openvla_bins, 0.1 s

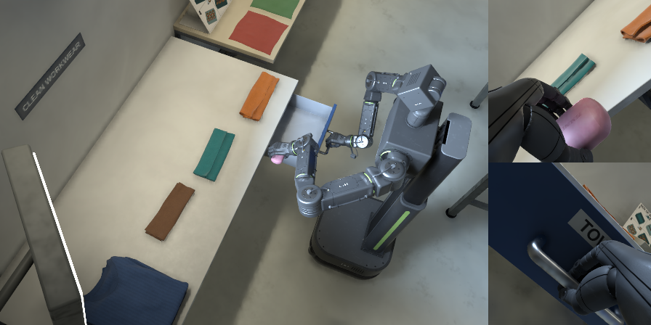R 437 -87 2315, -39 31 87, -84 -51 -19, 0, tips 12 37 102, 17 42 104, 5 39 103, -10 38 101, -24 48 92. L 154 -37 1986, -12 45 88, 92 38 -7, 49, tips 12 -8 104, 17 -70 105, 3 -70 105, -10 -70 102, -23 -66 92. Base. Camera 2641, 3 -49 -87

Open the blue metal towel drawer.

130 129 128 128 128 128 0 128 128 128 128 128 128 128 128 128 128 128 128 128 128 128 128 128 128 128 128 128 110 128 128 128 128 128 128 128 128 128 128 128 128 128 128 128 128 128 128
